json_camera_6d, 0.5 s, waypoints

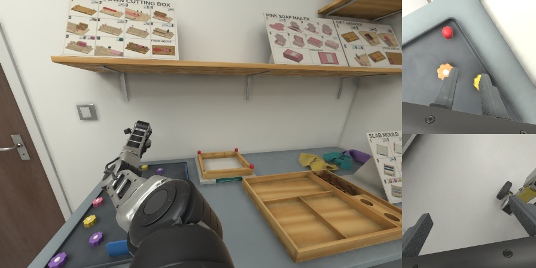R 279 290 -261, -26 96 -10, -84 -17 52, 110. L -355 130 740, -38 76 53, 58 -25 78, 30. Base. Head 80 18. Camera 447, 0 -95 -31
{"right": {"position": [0.279, 0.290, -0.261], "rotation": [-0.481, -0.217, -0.849, -0.838, -0.172, 0.519], "gripper": 0.110}, "left": {"position": [-0.355, 0.130, 0.740], "rotation": [-0.723, -0.601, 0.342, 0.577, -0.251, 0.777], "gripper": 0.030}, "base": [0.000, 0.000, 0.000], "head": [1.396, 0.312]}

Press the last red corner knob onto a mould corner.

{"right": {"position": [0.280, 0.290, -0.261], "rotation": [-0.481, -0.218, -0.849, -0.837, -0.172, 0.519], "gripper": 0.110}, "left": {"position": [-0.354, 0.130, 0.739], "rotation": [-0.722, -0.602, 0.341, 0.577, -0.251, 0.778], "gripper": 0.030}, "base": [-0.081, 0.000, 0.000], "head": [1.394, 0.312]}
